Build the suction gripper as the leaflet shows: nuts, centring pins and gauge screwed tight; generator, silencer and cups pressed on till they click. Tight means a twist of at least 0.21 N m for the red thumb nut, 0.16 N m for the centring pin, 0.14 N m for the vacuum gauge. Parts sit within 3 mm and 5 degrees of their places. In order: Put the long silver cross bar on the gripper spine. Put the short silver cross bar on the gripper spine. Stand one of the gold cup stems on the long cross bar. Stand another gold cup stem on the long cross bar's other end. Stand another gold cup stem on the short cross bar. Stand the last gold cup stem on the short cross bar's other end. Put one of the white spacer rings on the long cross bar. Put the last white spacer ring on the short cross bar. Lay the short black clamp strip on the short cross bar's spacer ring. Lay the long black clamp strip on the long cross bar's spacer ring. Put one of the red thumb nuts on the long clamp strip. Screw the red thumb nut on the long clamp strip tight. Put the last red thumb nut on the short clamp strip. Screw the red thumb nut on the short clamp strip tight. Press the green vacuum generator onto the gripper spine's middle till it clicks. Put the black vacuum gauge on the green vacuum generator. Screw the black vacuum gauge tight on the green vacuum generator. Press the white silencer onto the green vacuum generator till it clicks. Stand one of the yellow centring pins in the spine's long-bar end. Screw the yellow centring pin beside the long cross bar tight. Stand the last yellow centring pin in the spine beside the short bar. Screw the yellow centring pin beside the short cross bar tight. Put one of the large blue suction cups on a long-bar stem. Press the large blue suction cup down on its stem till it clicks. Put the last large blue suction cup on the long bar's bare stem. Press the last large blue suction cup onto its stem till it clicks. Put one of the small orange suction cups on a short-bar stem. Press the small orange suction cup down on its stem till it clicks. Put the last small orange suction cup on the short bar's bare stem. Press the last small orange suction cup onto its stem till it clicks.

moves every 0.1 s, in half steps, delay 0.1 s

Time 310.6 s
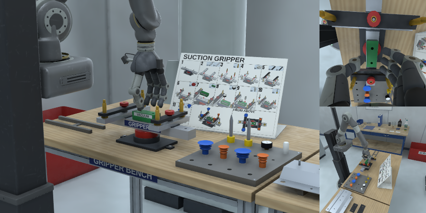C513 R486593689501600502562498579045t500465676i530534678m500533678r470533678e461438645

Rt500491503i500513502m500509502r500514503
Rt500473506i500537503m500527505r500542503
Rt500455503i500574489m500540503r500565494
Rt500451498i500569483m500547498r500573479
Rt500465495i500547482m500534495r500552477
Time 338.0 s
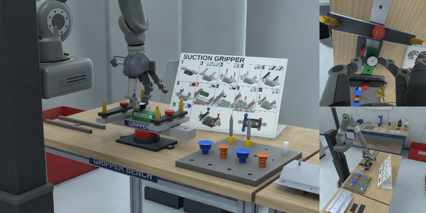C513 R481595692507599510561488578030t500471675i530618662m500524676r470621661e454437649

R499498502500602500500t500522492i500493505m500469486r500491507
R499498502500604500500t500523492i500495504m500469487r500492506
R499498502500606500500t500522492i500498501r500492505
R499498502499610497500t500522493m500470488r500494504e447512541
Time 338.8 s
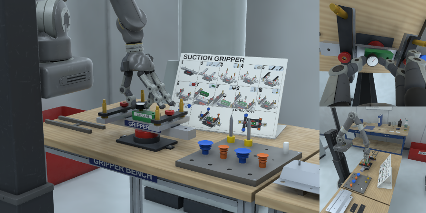C513 R481595692508599492570488430029t500471675i530604673m500524677r470604673e432443667

R502498501498612499500t500517494m500475490
R502498501500596500500m500476491r500499500
R502498501501554498500t500516495m500477492
Rt500515495r500498501
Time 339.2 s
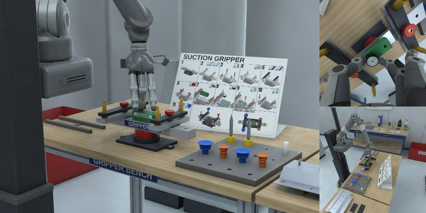C513 R481595693501599488511488401030t500471675i530602674m500524677r470601674e427447673

R501498498500500500500m500478492r500497501
Rt500514496m500479493r500496502
Rt500509498i500504498m500486496r500499501
R501498498500498500500t500502499i500501499m500497499r500502499
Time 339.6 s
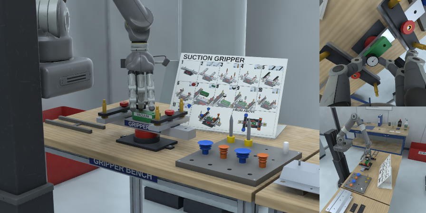C513 R481594692501599488510488401030t500471676i530602674m500524677r470598675e427447673

R500498500500484500500t500499500i500501500m500501500
R500496500500442500500t500498500i500499501m500502500
R501494498500404500500t500498500i500496503m500502500
R499492497500388500500i500497502
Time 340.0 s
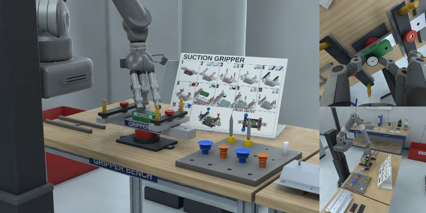C513 R481594692506599489549488414035t500469676i530602674m500527678r470600674e429444669

R498494499500386500500i500504498m500502500r500505497
R498496499500388500500
R500498500500388500500i500508495m500502500r500508496
R501500498500388500500i500509494r500510494
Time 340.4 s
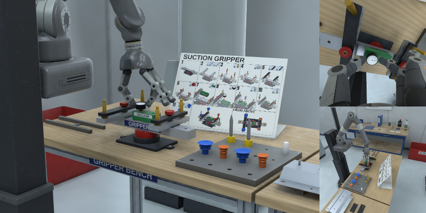C513 R481593693512599498598487484038t500468676i530604673m500529678r470606671e436439661

R501500498500390500500i500510493r500513491
R501502498499394502500m500501500
R500504500501398503500i500507495r500507495
R501506498501402503500i500506495
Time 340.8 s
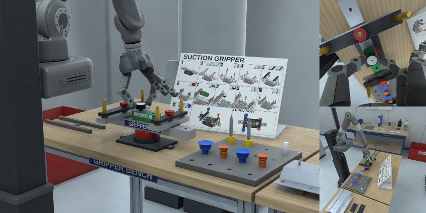C513 R481594693509599508571488570039t500468676i530613667m500530678r470619662e449436652

R501506498500404500500i500506495r500501499
R500504500500434500500i500506495
R500502500501474503500i500505496
R500500500i500505496
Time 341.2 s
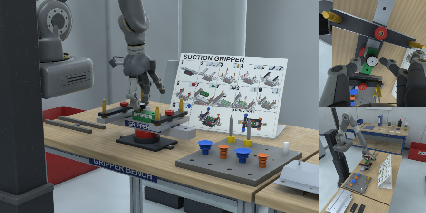C513 R481594693505599511537488592039t500468676i530615665m500530678r470619662e458437646

Ri500505496
Rt500501500i500509492m500499500r500506495
R500500500500502500500t500502500m500498500r500505496
Rt500510497i500504496m500485496r500501500
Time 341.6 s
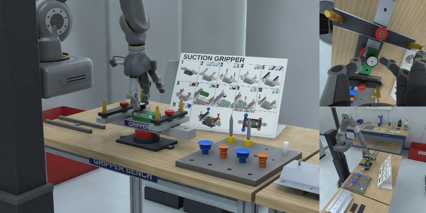C513 R481594693505599511538488592038t500468676i530620662m500529678r470623658e458437646

R500500500500502500500t500521493i500499500m500469488r500495504
R500500500500504500500t500531487i500496503m500457478r500492506
R500500500500534500500t500528489i500495504m500462481r500492506
R500500500500572500500i500496503m500463482r500492506
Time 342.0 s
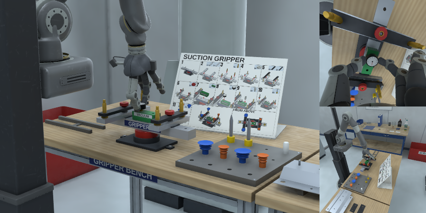C513 R481594693506599511549488586029t500472675i530612667m500524676r470616664e456437647

R499498502500594500500t500525491i500497502m500466485r500492505
R499498502498602499500t500523492m500468486r500492505
R500500500498604499500t500522492i500499501m500470487r500492505
R500500500499608497500t500521493m500471488r500492505
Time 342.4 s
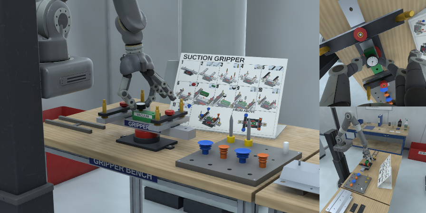C513 R481594693511599502598489518029t500471675i530607671m500524676r470606671e443438657

R500498500501612498500r500492505e448514539
R500500500500610500500m500472489r500492504
R502500501498610499500t500520493m500472489
R500500500498612499500t500519494m500474490
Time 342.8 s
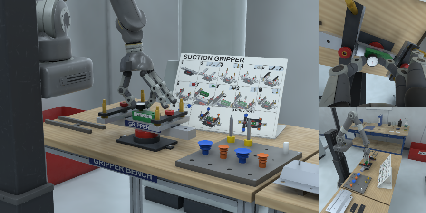C513 R481594693509599493583488445030t500471675i530608670m500524677r470598675e433442666

R500500500501612498500r500497501
R501500498500612500500t500518494m500475490
R501500498500594500500t500517494m500476491
R500500500498548499500t500516495m500478492
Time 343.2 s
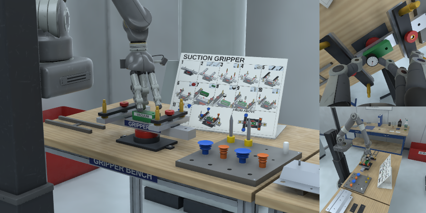C513 R481594693502599488516488402030t500471675i530608670m500524677r470595676e427447673

hold
Rm500479492
Rt500515495
Rt500509497m500487496
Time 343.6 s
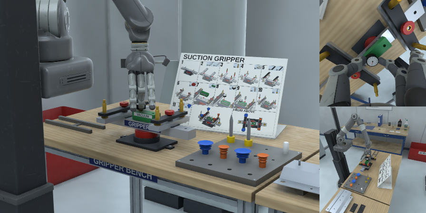C513 R481594693501599488511488401030t500471675i530608670m500525677r470595676e426448674

Rt500502500m500498500
R500498500500480500500t500499500m500501500
R499496497500436500500t500498500m500502500
R499494497500402500500t500498500
R501492498500390500500m500501500
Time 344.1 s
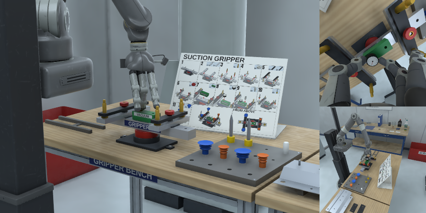C513 R481594692506599489552488415035t500469676i530608670m500527677r470595676e428444670

R500494500500388500500
R498498499500388500500
R499498497500388500500
R501498498500390500500i500504497m500501500r500507497
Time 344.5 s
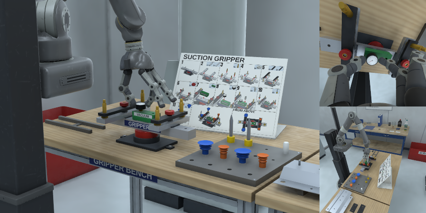C513 R481593693512599497596487476036t500468676i530608670m500527677r470595676e436439661

R502500501501390503500i500509493m500502500r500515492
R500504500499394502500i500509493r500516491
R503504499500398500500t500499500i500509493m500502501r500516490
R501506498502402501500i500506495r500511492
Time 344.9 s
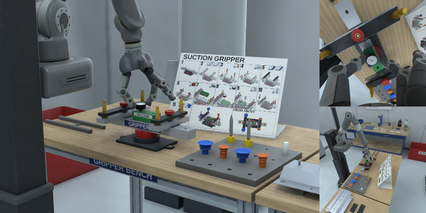C513 R481594693510599507576488564038t500468676i530617663m500529677r470611667e448436652

R501506498501406503500r500507495
R503504499499438502500
R502500501500478500500i500503498r500504497
R497500501i500503498r500505497
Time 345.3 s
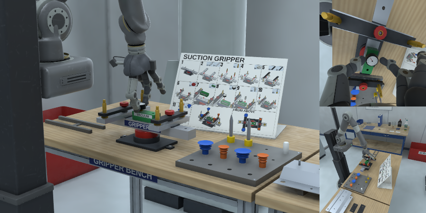C513 R481594693505599511538488592040t500467676i530621660m500530678r470618662e457437647

hold
hold
Rr500501499
Rt500502500i500502498m500499500r500502498
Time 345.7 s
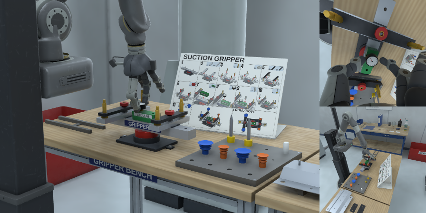C513 R481594693505599511538488592040t500467676i530623659m500530678r470622659e457437647

Rt500507498i500501499m500489497r500500499
R500500500499502502500t500502500i500502498m500498500r500502498
Rt500505499i500502498m500492498r500501500
R500500500500518500500t500516495i500499501m500478492r500497503
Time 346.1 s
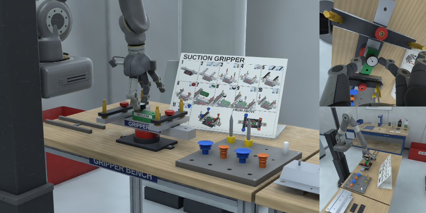C513 R481594693505599511539488591034t500469676i530622660m500526677r470623658e457437647

R500500500500558500500t500526490i500495504m500463483r500493506
R497500501500588500500i500492506m500465483r500493506
R499500502501598498500t500524491i500491507m500467485r500492506
R499498502501602498500t500520493i500492506m500472488r500492506
